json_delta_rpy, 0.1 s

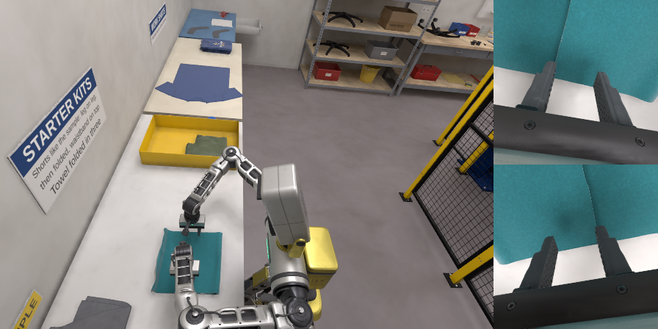R 410 -223 861, 0 -1 -100, 100 0 0, 44. L 413 -4 861, 0 0 -100, -100 0 0, 44. Base. Camera 295 496 2010, -9 -72 -68, -99 3 11

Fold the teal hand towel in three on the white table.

{"right": {"position": {"x": -0.9, "y": 0.5, "z": -5.5}}, "left": {"position": {"x": -1.7, "y": -0.4, "z": -5.3}}}
